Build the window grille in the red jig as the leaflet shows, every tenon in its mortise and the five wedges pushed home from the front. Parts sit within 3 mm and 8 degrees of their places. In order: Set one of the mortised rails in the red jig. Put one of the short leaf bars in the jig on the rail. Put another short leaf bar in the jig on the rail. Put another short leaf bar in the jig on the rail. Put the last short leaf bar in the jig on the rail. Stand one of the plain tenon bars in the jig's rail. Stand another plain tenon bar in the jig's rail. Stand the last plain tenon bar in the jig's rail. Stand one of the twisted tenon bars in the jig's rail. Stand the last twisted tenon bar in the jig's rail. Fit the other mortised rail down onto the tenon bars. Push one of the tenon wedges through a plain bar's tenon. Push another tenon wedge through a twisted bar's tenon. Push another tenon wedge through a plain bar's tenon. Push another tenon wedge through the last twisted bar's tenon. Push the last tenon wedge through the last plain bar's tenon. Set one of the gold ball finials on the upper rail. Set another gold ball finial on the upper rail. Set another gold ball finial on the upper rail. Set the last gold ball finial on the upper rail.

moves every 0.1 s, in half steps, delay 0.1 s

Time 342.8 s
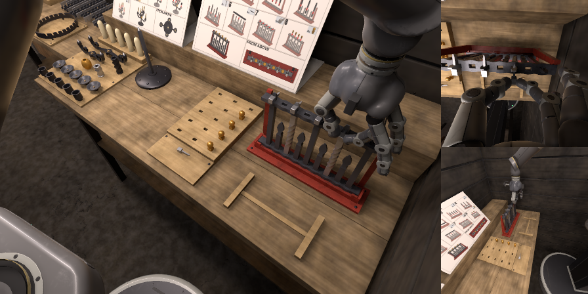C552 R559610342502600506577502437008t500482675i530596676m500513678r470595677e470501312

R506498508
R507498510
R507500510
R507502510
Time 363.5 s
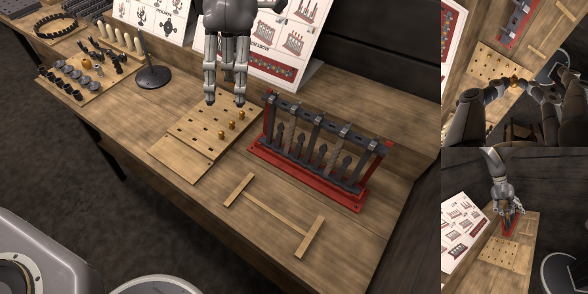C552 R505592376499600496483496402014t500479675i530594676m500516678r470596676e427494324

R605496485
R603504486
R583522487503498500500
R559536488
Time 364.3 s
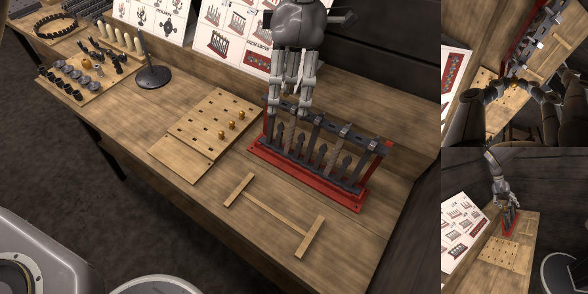C552 R534600372498600496484496401014t500479675i530594676m500516678r470595676e449506331

hold
R500502500
hold
hold
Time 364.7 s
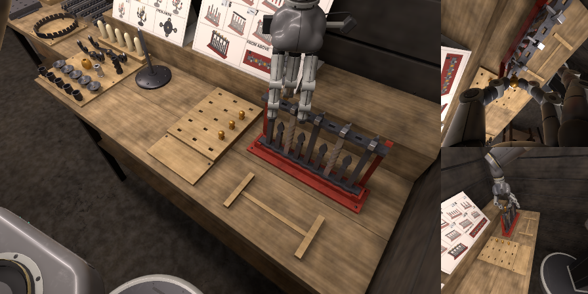C552 R534602372499600496484496401013t500479675i530594676m500516678r470595676e449506332

hold
R500502497
R499506496500498497500
R499508496
R499508498500500497500
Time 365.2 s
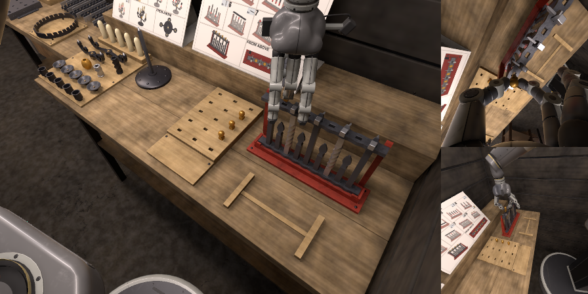C552 R534603371500600497485497401013t500479675i530594676m500516678r470595676e449506332

R500510500
R500510500
R500510497
R500510497
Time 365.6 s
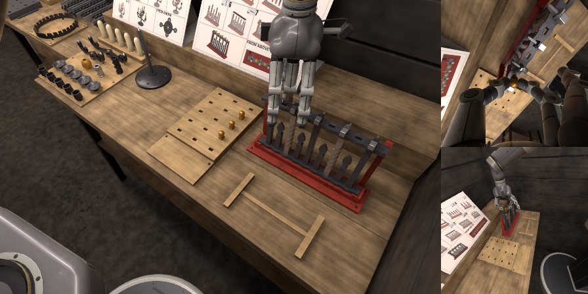C552 R534605371501600497485497401013t500479675i530594676m500516678r470595676e448506332

R499510498
R500508500
R500508500
R502510499
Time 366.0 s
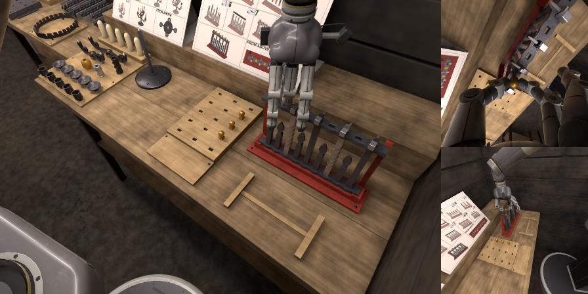C552 R534607371501600497485497401013t500479675i530594676m500516678r470595676e449507333

R500510497
R499510498
R500500500
hold
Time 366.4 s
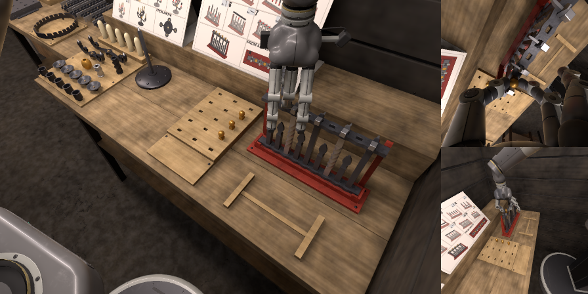C552 R534608371501600497485497401013t500479675i530594676m500516678r470595676e449507333

hold
hold
hold
hold
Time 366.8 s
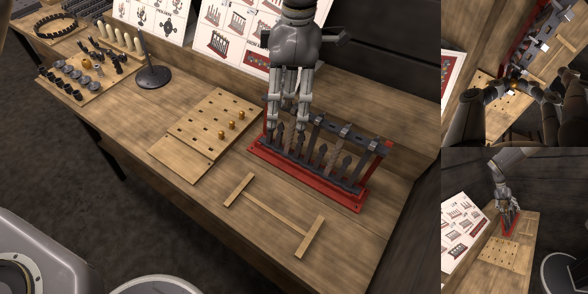C552 R534608371501600497485497401013t500479675i530594676m500516678r470595676e449507333

Rt500508497m500488495
R502498499t500503499m500496498
R500496500t500499500m500501500
R500494500t500498500m500502500
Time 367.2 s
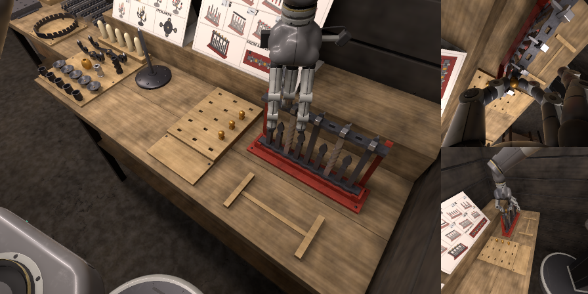C552 R534608371501600497485497401015t500479675i530594676m500517678r470595676e449507333

R500484500t500496500m500502500
R498472501t500495500m500503500
R496456501t500494500i500513493m500506500r500514493
R487448503t500497501i500517491r500520489
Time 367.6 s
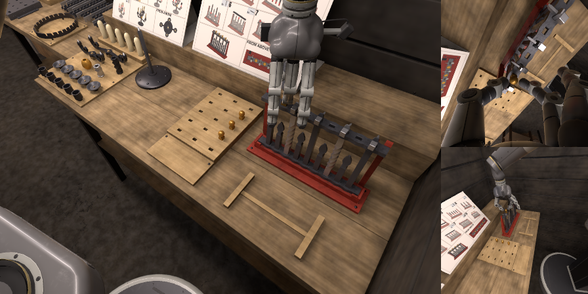C552 R534604371501600497485497401022t500475675i530594676m500520678r470595676e448506332

R464460512i500522488r500522486
R441480522i500515491m500502500r500515489
R420494534498500501500i500512491r500511491
R408504538i500508493r500507494
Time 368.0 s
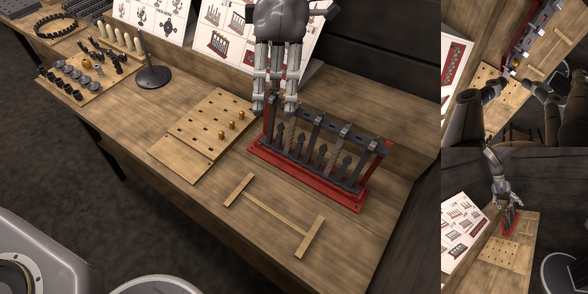C552 R524596375501600497485497401029t500473676i530617664m500525678r470618662e442501330

R408520535498500501500
R416538532r500502498
R430560524500500503500
R443578514i500501499
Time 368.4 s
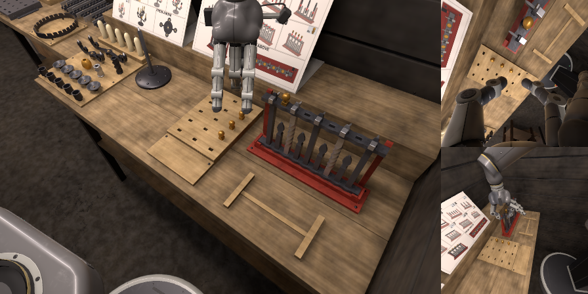C552 R505602382501600496485496401029t500473676i530624658m500525678r470624657e430499330

R455588507498500501500r500501500
R462592504498500501500
R473590501
R483586501
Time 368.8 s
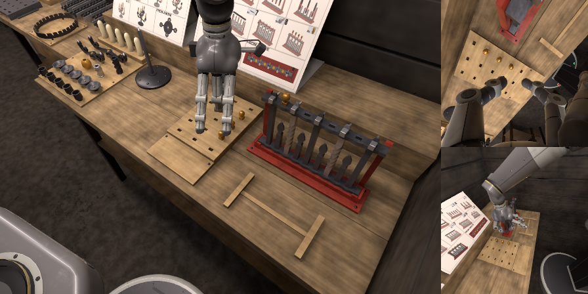C552 R496620383499600495485495401029t500473676i530624657m500525678r470625656e426504336

R493582500
R498578501
R500562500
R500544500
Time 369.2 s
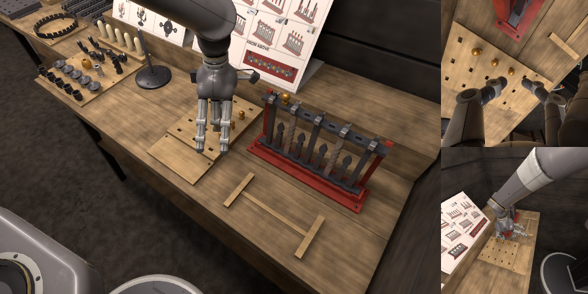C552 R494640383499600495485495401029t500473676i530625657m500525678r470625657e427513342

R500528500
R501516502
R500506500
hold
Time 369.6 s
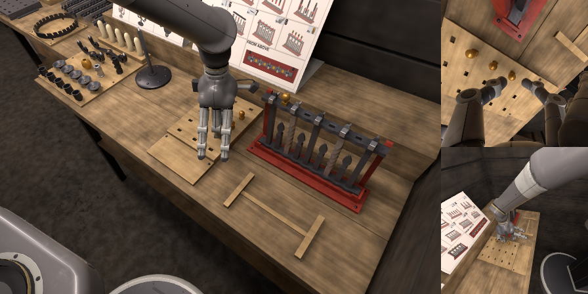C552 R494646384499600495485495401029t500473676i530625657m500525678r470625657e429517344

hold
hold
R498516504
R496532508501502502500
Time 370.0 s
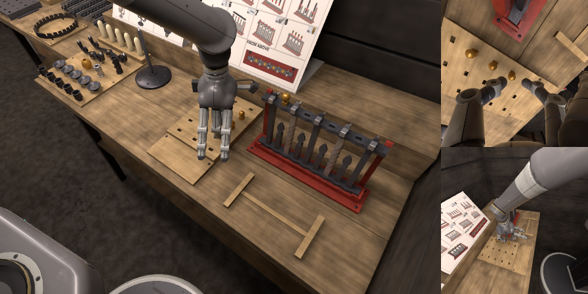C552 R494646384499600495485495401029t500473676i530625657m500525678r470625657e428516344

R498536507
R501528502t500505500m500496500
R499516498m500495500
R498506501t500506500m500495500
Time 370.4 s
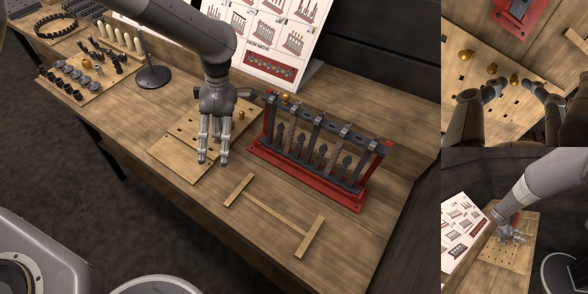C552 R493653385498600496484495401026t500474676i530625657m500523678r470625657e430521347

R498502501t500505500m500495500
R497502500t500505500m500495500
Rt500505500m500495500
Rt500503499m500496499
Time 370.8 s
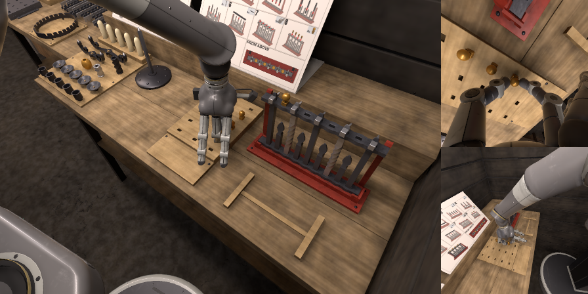C552 R493653385499600496484496401016t500479676i530625657m500519679r470625657e430521347

Rt500506497i500495504m500490495r500497503
Rt500510495i500493506m500483492r500493506
R500498500t500511495i500493506m500482492r500493506
R500486500t500512495i500492506r500492506
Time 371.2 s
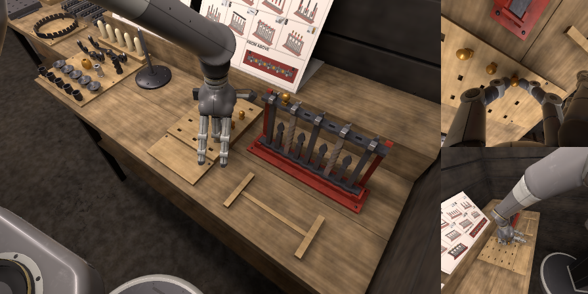C552 R493654385499600496484496401014t500480676i530620661m500517677r470621661e430521347

R500472500t500511496i500492506r500492506
R500456500i500492506r500492506
R501440502i500492505r500492505
R502418499i500492505r500492505
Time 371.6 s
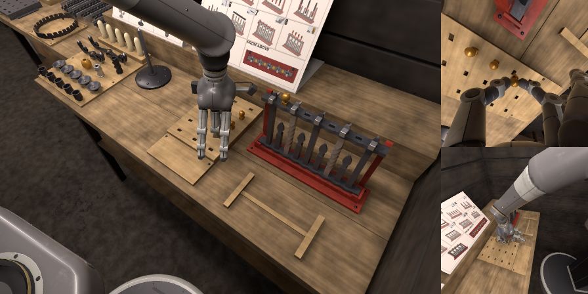C552 R493648385499600496484496401013t500481675i530612667m500517677r470613667e429518345

R503402500i500492505r500493505
R507394500i500492505r500492505
R514394499i500491504r500495503
R520398497i500494503r500501499
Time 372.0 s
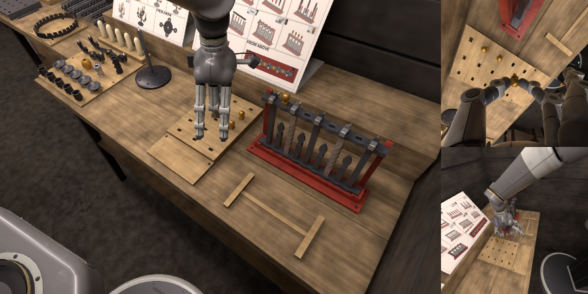C552 R494625385499600497484496401013t500481675i530602673m500517677r470603673e426507338

R528400496i500496502r500501499
R535402496i500497501r500499500
R541406494
R550420487r500497502
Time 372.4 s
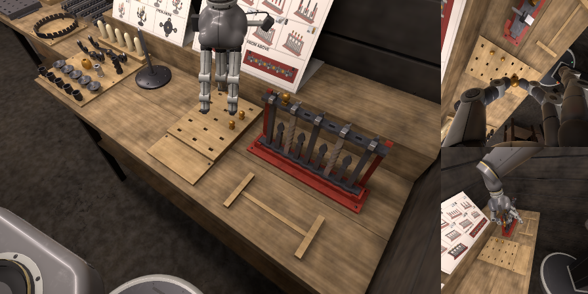C552 R500603384499600496484496401013t500481675i530595676m500517677r470601674e427500331

R563434474r500496502
R579460465
R588484457r500499500
R592500452500498500500r500499500
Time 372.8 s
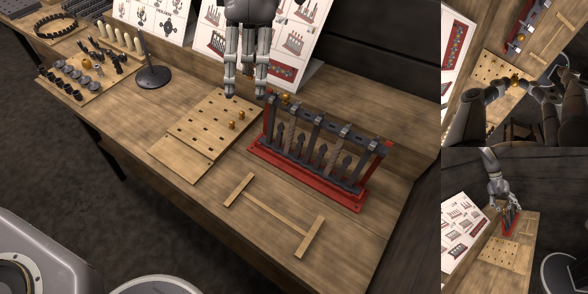C552 R515591378499600496484496401013t500481675i530594676m500517677r470597676e434498328

R592502452
R591498451r500497501
R589500452
R574518461
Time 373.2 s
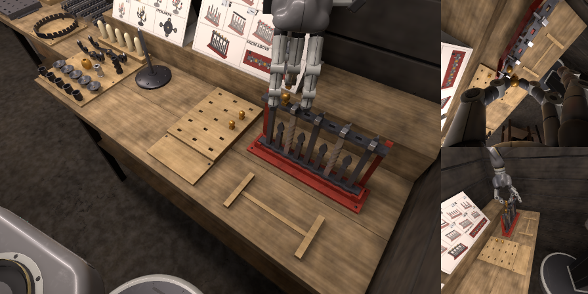C552 R536590367498600496485496401013t500481675i530594676m500517677r470596676e448501328

R553536474
R527544486
R509538495
R500526500
